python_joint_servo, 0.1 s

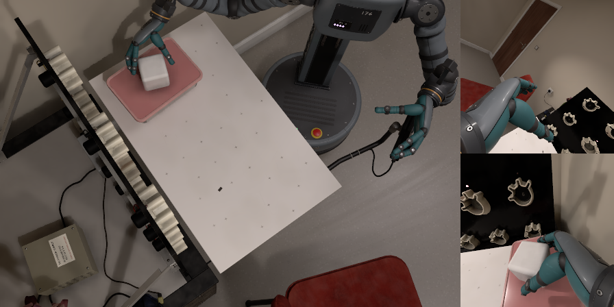R joints -11 34 77 106 59 -85 33, 296 -554 130, 66 32 -68, 44 -90 0, 96, tips 15 -12 123, 21 105 125, 4 106 125, -13 107 121, -27 101 104. L joints 36 28 0 136 -136 73 -84, 465 98 349, 43 -90 -10, -90 -42 -7, 96, tips 15 12 123, 21 -106 124, 4 -106 125, -13 -107 122, -28 -104 102. Torso joints 617. Camera 975 -242 1582, -30 -2 -95, -17 99 3
right.servo_j([-0.200, 0.593, 1.352, 1.853, 1.030, -1.491, 0.576])
right.gripper.move(0.096)
right.move_thumb(0.015, -0.012, 0.123)
right.move_index(0.021, 0.105, 0.125)
right.move_middle(0.004, 0.106, 0.125)
right.move_ring(-0.013, 0.107, 0.121)
right.move_little(-0.027, 0.101, 0.104)
left.servo_j([0.623, 0.482, -0.002, 2.368, -2.377, 1.276, -1.472])
left.gripper.move(0.096)
left.move_thumb(0.015, 0.012, 0.123)
left.move_index(0.021, -0.106, 0.124)
left.move_middle(0.004, -0.106, 0.125)
left.move_ring(-0.013, -0.107, 0.122)
left.move_little(-0.028, -0.104, 0.102)
torso.move(0.617)

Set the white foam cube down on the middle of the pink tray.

right.servo_j([-0.204, 0.626, 1.376, 1.849, 1.045, -1.521, 0.590])
right.move_little(-0.028, 0.104, 0.103)
